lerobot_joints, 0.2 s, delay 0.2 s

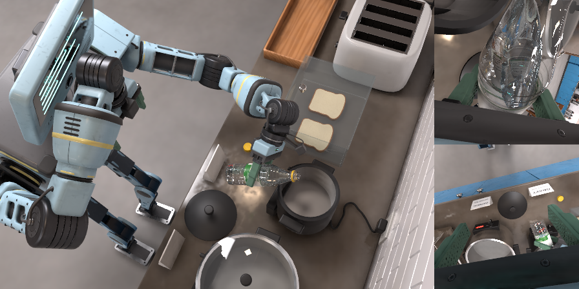R joints 144 8 -67 93 -53 112 -80, 299 10 472, 0 0 -100, 0 100 0, 110. L joints 81 26 -40 75 -86 88 25, 583 106 188, -5 -75 -66, -19 -64 74, 64. Torso joints 452. Camera 781 -331 1367, -26 37 -89, 90 42 -9
{"right_j1.pos": 144.3, "right_j2.pos": 7.5, "right_j3.pos": -66.6, "right_j4.pos": 92.7, "right_j5.pos": -52.9, "right_j6.pos": 111.9, "right_j7.pos": -80.4, "right_grip.pos": 100, "left_j1.pos": 81.1, "left_j2.pos": 25.8, "left_j3.pos": -39.7, "left_j4.pos": 74.9, "left_j5.pos": -85.7, "left_j6.pos": 88.0, "left_j7.pos": 24.7, "left_grip.pos": 58, "t1.pos": 451.8}

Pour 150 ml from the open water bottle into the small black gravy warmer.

{"right_j1.pos": 144.3, "right_j2.pos": 7.5, "right_j3.pos": -66.6, "right_j4.pos": 92.7, "right_j5.pos": -52.9, "right_j6.pos": 111.9, "right_j7.pos": -80.3, "right_grip.pos": 100, "left_j1.pos": 81.1, "left_j2.pos": 25.9, "left_j3.pos": -39.6, "left_j4.pos": 75.0, "left_j5.pos": -85.6, "left_j6.pos": 88.1, "left_j7.pos": 24.8, "left_grip.pos": 49, "t1.pos": 451.9}
